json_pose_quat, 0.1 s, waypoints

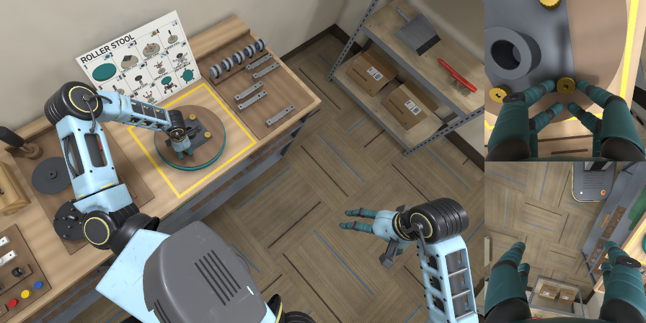R 376 -303 1188, 0 0 -100, 0 100 0, 112, tips 19 -66 131, 19 66 131, -19 66 131, -19 -66 131. L 405 336 849, 0 0 -100, -49 -87 0, 30, tips 19 23 131, 19 -23 131, -19 -10 128, -19 11 128. Base. Camera 118 -10 1861, 34 11 -93, 51 -86 9
{"right": {"position": [0.376, -0.303, 1.188], "rotation": [0.001, 0.000, -1.000, 0.000], "gripper": 0.112, "thumb": [0.019, -0.066, 0.131], "index": [0.019, 0.066, 0.131], "middle": [-0.019, 0.066, 0.131], "ring": [-0.019, -0.066, 0.131]}, "left": {"position": [0.405, 0.336, 0.849], "rotation": [0.000, -0.967, 0.255, 0.000], "gripper": 0.030, "thumb": [0.019, 0.023, 0.131], "index": [0.019, -0.023, 0.131], "middle": [-0.019, -0.010, 0.128], "ring": [-0.019, 0.011, 0.128]}, "base": [0.000, 0.000, 0.000]}

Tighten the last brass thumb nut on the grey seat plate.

{"right": {"position": [0.377, -0.304, 1.188]}, "left": {"position": [0.402, 0.327, 0.849], "rotation": [0.000, -0.999, 0.032, 0.001], "gripper": 0.032, "thumb": [0.019, 0.024, 0.131], "index": [0.019, -0.024, 0.131], "middle": [-0.019, -0.012, 0.128], "ring": [-0.019, 0.013, 0.128]}}
